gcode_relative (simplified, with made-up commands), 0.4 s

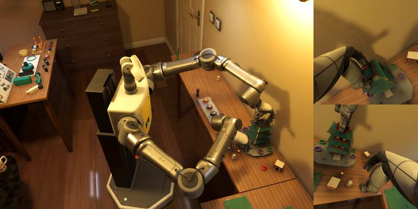R 642 -131 912, 1 6 -100, 100 -9 0, 51, tips 13 18 134, 25 85 135, 7 85 135, -11 43 71. L 778 30 957, 0 0 -100, -93 -37 0, 57, tips 13 -14 134, 26 -87 135, 7 -88 136, -11 -44 68. Base. Camera 424 -972 1995, -17 71 -68, 98 16 -8

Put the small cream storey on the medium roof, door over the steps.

T1 G91 G1 X66.3 Y-3.4 Z-8.7 A0.9 B-0.2 C-7.7 S51.2
T2 G91 G1 X-24.2 Y44.4 Z20.5 A-1.0 B-0.1 C8.0 S57.4
T2 M100 (ring) 0.0 0.4 1.2
